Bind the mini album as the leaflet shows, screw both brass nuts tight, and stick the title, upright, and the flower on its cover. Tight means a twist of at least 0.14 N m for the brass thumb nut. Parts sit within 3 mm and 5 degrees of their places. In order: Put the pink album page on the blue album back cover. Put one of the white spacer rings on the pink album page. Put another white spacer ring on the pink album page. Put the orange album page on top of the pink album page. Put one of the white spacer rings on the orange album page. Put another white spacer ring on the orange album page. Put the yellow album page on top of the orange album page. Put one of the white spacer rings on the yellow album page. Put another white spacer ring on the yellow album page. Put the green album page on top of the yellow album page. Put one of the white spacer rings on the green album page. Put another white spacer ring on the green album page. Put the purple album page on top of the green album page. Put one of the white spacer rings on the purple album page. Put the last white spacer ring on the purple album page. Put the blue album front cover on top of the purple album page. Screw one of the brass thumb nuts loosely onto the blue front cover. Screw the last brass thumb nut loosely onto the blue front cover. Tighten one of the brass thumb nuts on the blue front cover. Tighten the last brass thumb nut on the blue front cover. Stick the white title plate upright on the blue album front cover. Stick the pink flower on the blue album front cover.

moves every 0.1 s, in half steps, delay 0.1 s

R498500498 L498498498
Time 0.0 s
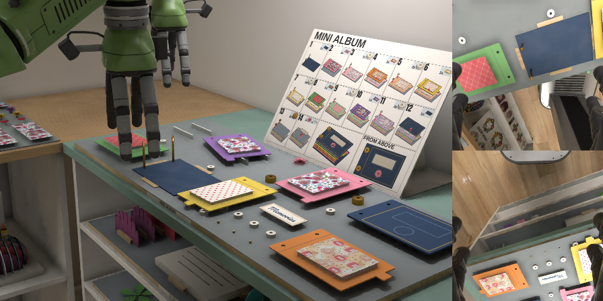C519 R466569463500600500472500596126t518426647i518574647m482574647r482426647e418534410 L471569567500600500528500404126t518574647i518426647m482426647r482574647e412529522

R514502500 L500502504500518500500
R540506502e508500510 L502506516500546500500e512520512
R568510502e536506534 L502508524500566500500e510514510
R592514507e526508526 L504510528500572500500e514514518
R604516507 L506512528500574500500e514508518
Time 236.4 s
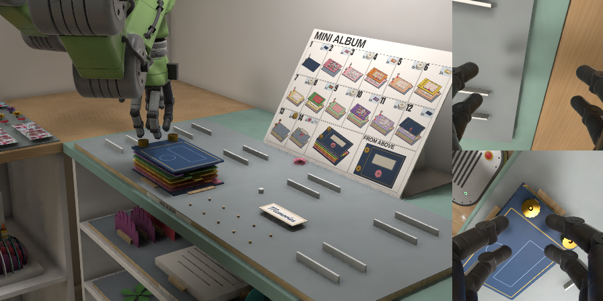C519 R463595558499600502519498598036t518474647i518526647m482526647r482474647e457549481 L447600633500600500432500573096t518556647i518444647m482443647r482555647e414545564

R510496488510428502500 L508476468500460500500t500495500i500511500m500510500r500488500
R510496488512428500500 L510486464498438502500t500493500i500512500m500512500r500488500
R508496488512428500500 L512494460498426502500t500492500i500511500m500511500r500488500
R510498488512428500500 L514498456498424502500t500492500i500512500m500511500r500488500
R512500488514428498500 L514498452498424502500t500492500i500512500m500512500r500488500
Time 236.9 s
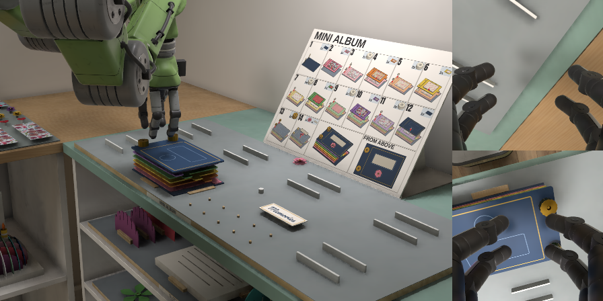C519 R466593555493599510455488588036t518474647i518526647m482526647r482474647e458550475 L450596625499600499406500533071t518547647i518460647m482459647r482537647e414545559

R512498486516428496500 L516498452498424502500t500492500i500512500m500512500r500488500
R512498484516430496500 L516498452500424502500t500490500i500511500m500512500r500495500
R512498486518430494500 L516498450500426502500t500488500i500506500m500506500r500495500
R512500486518430492500 L514500452500426502500t500488500i500504500m500505500
R512500488518428492500 L514500452500424502500t500498499i500504499m500504499r500496499
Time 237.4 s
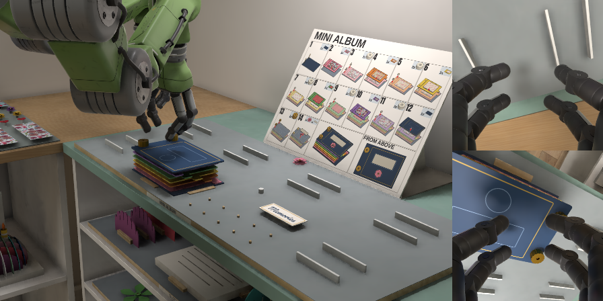C519 R469593552487597518411481540036t518474647i518526647m482526647r482474647e459551469 L454596612498600498406498466041t518532647i518475647m482474647r482526647e413544550

R512500488520430490500 L514498452500424502500t500494498i500512497m500513497r500488497
R510500488522430490500 L514498452500424502500t500495500i500501500m500501500r500499500
R510502486522430488500 L514498452498424502500t500493499i500506498m500506498r500494498
R510500486522432488500 L516498452500424502500t500501501i500494501m500495501r500505501
R512500486522434486500 L516498452500424504500t500499500i500499500m500499500r500501500
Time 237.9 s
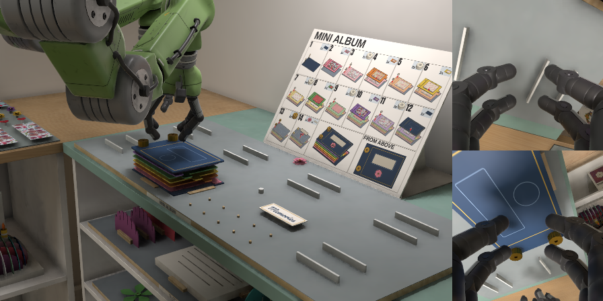C519 R472594550482595526404489475036t518474647i518526647m482526647r482474647e459553463 L458596600498600497450496413026t518523646i518482645m482481645r482519645e411542543

R516502484520440486500 L514500452500424504500t500500501i500495502m500495502r500505502
R528510474512464492500 L514500452500424504500i500497501m500497501r500503501
R538518462 L514500452502424504500e494494480
R532522468 L514498452502424504500
R518522482 L514498454500426504500
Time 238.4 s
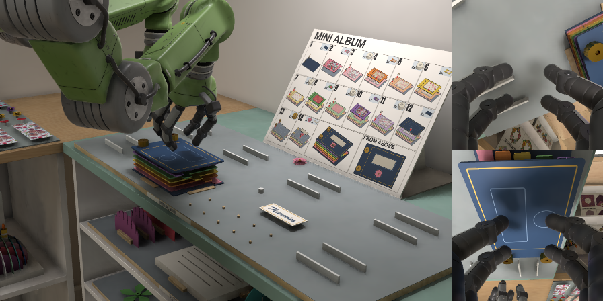C519 R479596544479593530418499443036t518474647i518526647m482526647r482474647e460554457 L462596588496600496517497402031t518523647i518477647m482477647r482523647e410539537

R506524492500500498500 L514500456500424504500
R500524496 L514502456502426504500
R498516498 L514502450502436502500
L516504446500452502500
L518506444500472502500
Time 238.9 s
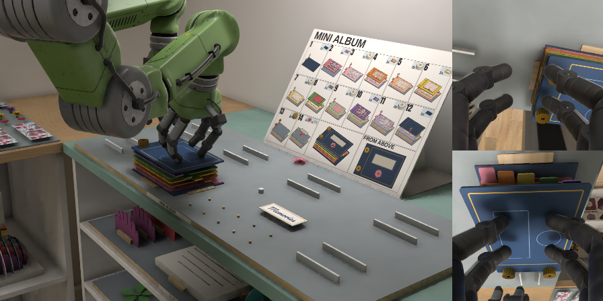C519 R480601543479593530418500443036t518474647i518526646m482526647r482474647e459555455 L466596576496600495572500431031t518523647i518476647m482476647r482523647e408535533

Rt501500500 L518508448
L510506466
hold
Ri500501501
Rt500499500
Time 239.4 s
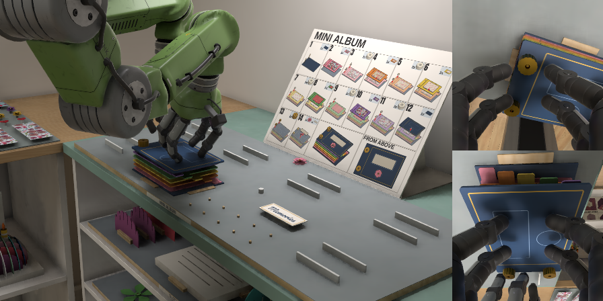C519 R480601543479593530418500443035t519474647i518526646m482526647r482474647e459555455 L469598567495600495578501437031t518523647i518476647m482476647r482523647e407534530

hold
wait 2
L500506496
L498514496
Ri500502501 L498518498
L498516500
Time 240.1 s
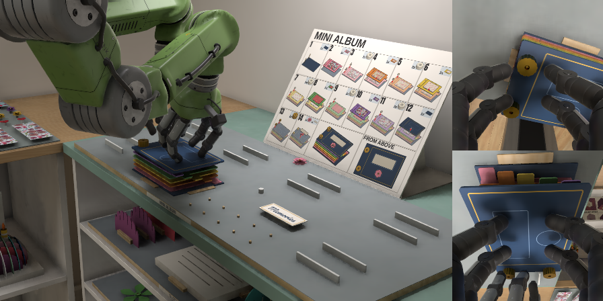C519 R480601542479593530418500443036t519474646i518525646m482526647r482474647e459555455 L469599567495600494577500437031t518523647i518476647m482476647r482523647e406535530

L500508498
hold
hold
hold
Lt500495500i500505500m500505500r500495500
hold
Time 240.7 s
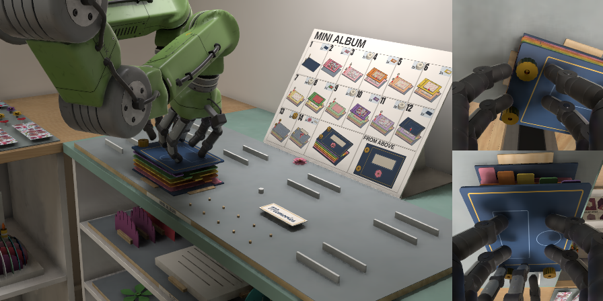C519 R480601543479593530418500443036t519474646i518526646m482526647r482474647e459555456 L469601567495600495577500437031t518523647i518476647m482476647r482523647e406536530

Ri500503501 Lt500494500i500505500m500505500
Lt500495500i500505500m500506500r500495500
Lt500495500i500505500m500505500r500495500
Rt499500501 Lt500497498i500505498m500505498r500496498
Lt500491496i500514494m500512495r500488495
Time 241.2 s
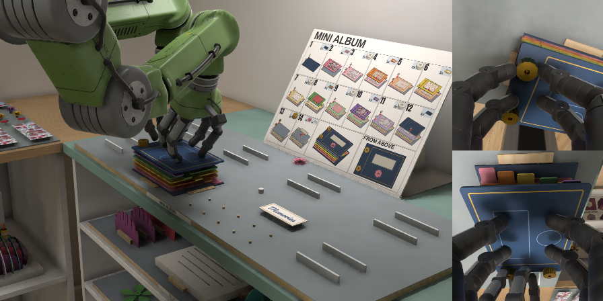C519 R480601543479593530418500443036t519474646i518526646m482526647r482474647e459555456 L469601567495600495577500437019t518517647i518482647m482484647r482517647e406536530

Lt500485493i500522490m500519491r500481491
Lt500485493i500523490m500518491r500482492
Lt500485493i500523490
Rt500500499 Lt500483493i500525489m500513494r500488494
hold
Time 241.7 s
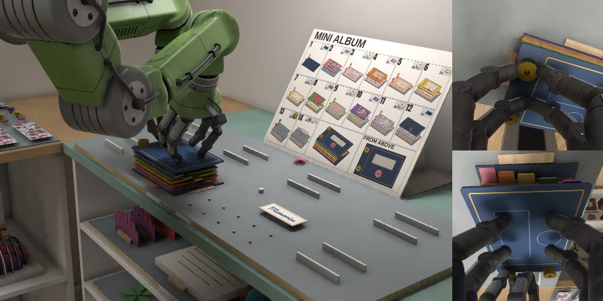C519 R481601543479593530418500443036t518474647i518526647m482526647r482474647e459555455 L469602567495600494578500437016t518515646i518484646m482495642r482506642e406536530

Rt501499499
Rt501500500 Li500524489m500512494
Lt500485493i500523490m500511494r500489495
L498498500t500486494i500522491m500510495r500491496
Li500521491m500509496e500508500
Lt500487495i500520492m500508497r500492497
Li500519492
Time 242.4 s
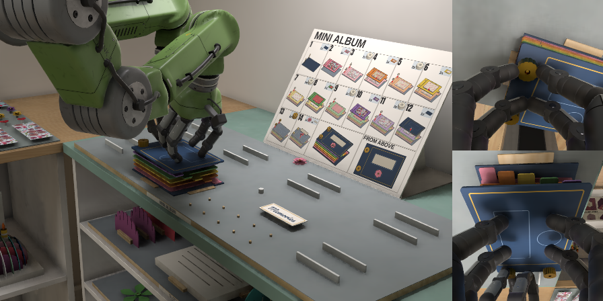C519 R481601543479593530418500443036t519474646i518526647m482526647r482474647e459555456 L469602567495600494577500437015t518515646i518484646m482495643r482506642e406536530

Lm500507497r500493497
L498498500500508500500t500488495i500517493m500506497r500494497
L494498504500546500500t500489496i500516494m500505498r500495498
L490498510500588500500i500515495m500504498r500496499
L490498512500608500500t500490496i500514495m500503498
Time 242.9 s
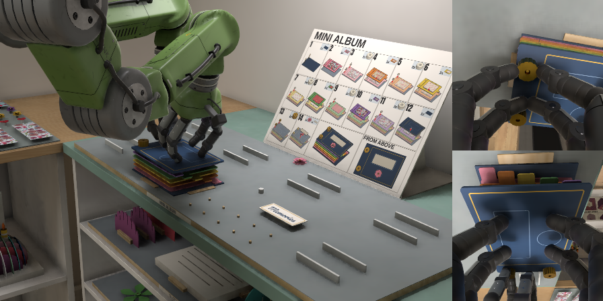C519 R480601543479593530418500443036t519474647i518526647m482526647r482474647e459556456 L468601568494600495561500421016t518515647i518484646m482494643r482506643e406537530

Rt499500500 L494498514500612500500r500497499
L498498516500612500500t500491496i500513495m500502499r500498499
Re498488496 L500498516500614500500i500512495e500528500
L504498514500614500500m500502499e500526500
Rt501500500i500502501 L508498514500614500500t500490496i500513495m500503498
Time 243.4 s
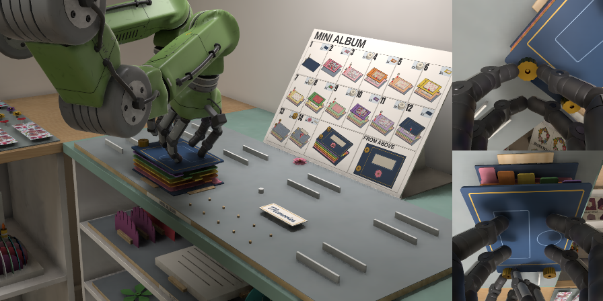C519 R480601542479593530418500443036t518474646i518526647m482526647r482474647e459555456 L468601572493600502464500407016t519516647i518484647m482493643r482507643e406542530

L510498510500614498500t500489496i500515494m500505498r500496498
L512498508500614498500t500488496i500516494m500506498r500495498
L514498506500612500500t500488495i500517493m500506497r500494497
L516498502500612500500
L516498498500614500500t500489496i500515494m500504498r500496498
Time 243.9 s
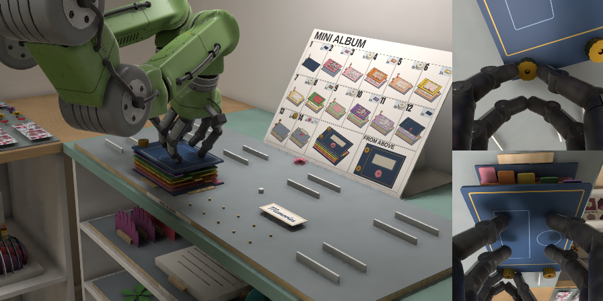C519 R480601543479593530418500443036t519474646i518526647m482526647r482474647e459554455 L471601575499600507401500483016t519515647i518483646m482494643r482506643e406547530

L516498494500614498500t500490496i500514495m500503499r500497499
L514498490500614498500
Rt499499500e500500498 L512498488500614500500e502518502
L510498486500614500500t500491496i500513495m500503499r500497499
L508498484500614500500
